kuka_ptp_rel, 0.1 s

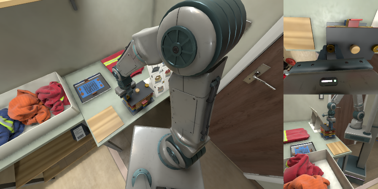R joints -38 15 10 126 -4 39 0, 324 278 139, 0 0 -100, 76 -64 0, 26. Torso joints 505. Base. Head 6 57. Camera -8 157 702, 54 5 -84, 10 -100 0

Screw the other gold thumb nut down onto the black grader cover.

PTP_REL {A1 -1.75, A2 0.01, A3 -2.05, A4 -0.07, A5 0.93, A6 -0.03, A7 10.14}
GRIP(0.1)
